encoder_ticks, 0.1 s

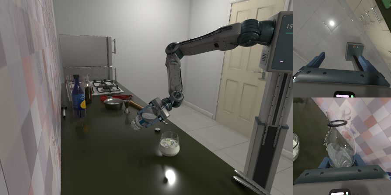R joints -44 71 107 -36 -52 -110, 421 -667 126, 76 -56 -33, -15 -65 75, 62. L joints -16 145 122 133 -49 24, 451 376 414, 0 0 -100, 0 -100 0, 110. Torso joints 941. Camera 1154 -383 476, -90 -33 -29, -35 94 2
1543,2858,3260,1640,1458,801,62,1863,3692,3432,3560,1485,2316,110,941

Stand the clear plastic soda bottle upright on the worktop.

1584,2846,3233,1670,1451,887,56,1863,3690,3432,3558,1484,2316,110,942
